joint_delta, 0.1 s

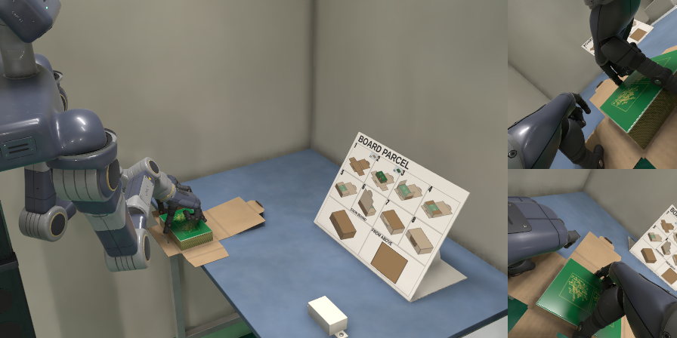R joints -55 31 -9 63 -28 -77 65, 412 182 29, 0 1 -100, 100 0 0, 75, tips 15 -17 121, 15 103 124, 6 44 72, -10 40 64, -21 39 58. L joints 35 -9 6 90 69 -58 -90, 442 296 24, 49 -10 -86, -81 32 -50, 43, tips 14 -6 112, 15 -83 115, 6 -44 74, -10 -40 66, -22 -39 60. Torso joints 644. Base. Camera -106 -1206 955, 42 78 -45, 87 -48 -2

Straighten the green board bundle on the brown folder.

R502502500493499505500485t500514505i500496501m500500497r500501498l500501498 L501500501496503499496505t501505500i500500500m500500500r500500500l500500500 B500500500
